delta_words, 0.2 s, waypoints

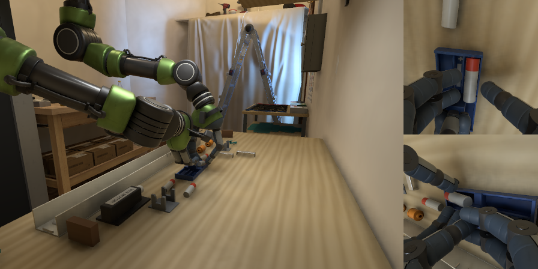R -27 203 594, 23 79 58, -28 62 -73, 0, tips 0 -3 143, 12 -2 143, -12 -2 144. L 2 211 626, -11 99 -7, 93 8 -37, 20, tips 0 19 146, 12 -18 146, -12 -18 147. Base. Camera 246, 0 22 97, 100 0 0

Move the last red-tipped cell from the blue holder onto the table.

R left 1 down 5 tipaway 0t500503500i500501501m500501501 L right 1 down 10 near 1 tipaway 0 open 1t500500500i500500500m500500500 B500500500
